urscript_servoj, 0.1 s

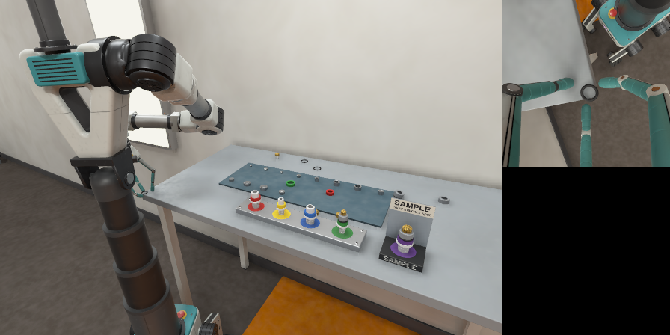R joints 54 7 -89 104 -129 104 164, 281 94 8, 6 -15 -99, -35 92 -17, 42, tips 0 -27 200, 24 14 199, -24 14 200. Torso joints 506. Base. Camera -648 -550 561, 89 18 -42, 16 -98 -8
servoj([0.9378, 0.1262, -1.5542, 1.8212, -2.2527, 1.8117, 2.8630])
rq_move(194)
set_thumb([0.000, -0.027, 0.200])
set_index([0.024, 0.014, 0.199])
set_middle([-0.024, 0.014, 0.200])
set_torso([0.506])
set_base([0.000, 0.000, 0.0000])

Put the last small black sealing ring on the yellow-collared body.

servoj([0.9400, 0.1393, -1.5532, 1.8284, -2.2513, 1.8082, 2.8575])
set_index([0.023, 0.014, 0.200])
set_base([0.000, 0.000, 0.0003])
